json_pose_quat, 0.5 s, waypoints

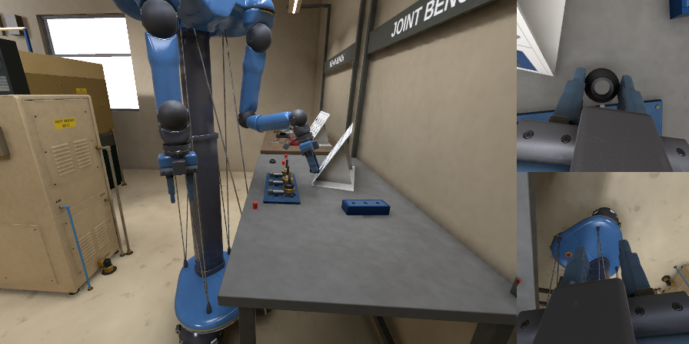R 364 -318 148, 0 0 -100, -34 -94 0, 38. L 386 272 118, 33 19 -93, 50 -86 0, 41. Base. Camera 972 -557 424, -72 62 -31, 65 76 0
{"right": {"position": [0.364, -0.318, 0.148], "rotation": [0.001, 0.985, -0.175, -0.001], "gripper": 0.038}, "left": {"position": [0.386, 0.272, 0.118], "rotation": [0.049, -0.947, -0.256, -0.187], "gripper": 0.041}, "base": [0.000, 0.000, 0.000]}

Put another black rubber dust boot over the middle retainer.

{"left": {"position": [0.270, 0.232, 0.137], "rotation": [0.039, -0.960, -0.207, -0.187], "gripper": 0.031}}
